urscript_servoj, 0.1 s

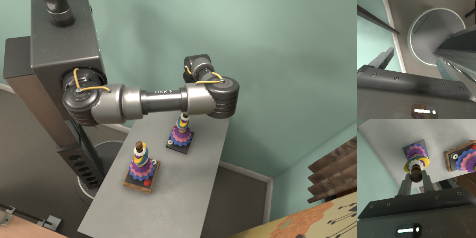R joints 96 18 -113 110 -69 -2 45, 461 -133 1073, 0 -1 -100, -69 -72 1, 27. L joints -43 4 -15 80 -1 -18 131, 45 164 669, 30 -22 -93, -86 -48 -16, 110. Torso joints 936. Base. Camera 147 -684 1967, 24 48 -84, 95 -31 9
servoj([1.6711, 0.3059, -1.9720, 1.9193, -1.1967, -0.0329, 0.7790]) # right
rq_move(192) # right
servoj([-0.7553, 0.0760, -0.2585, 1.4029, -0.0256, -0.3067, 2.2786]) # left
rq_move(0) # left
set_torso([0.936])
set_base([0.000, 0.000, 0.0000])

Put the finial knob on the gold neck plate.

servoj([1.6648, 0.3057, -1.9744, 1.9174, -1.1940, -0.0393, 0.7772]) # right
rq_move(199) # right
set_base([0.000, 0.000, -0.0003])
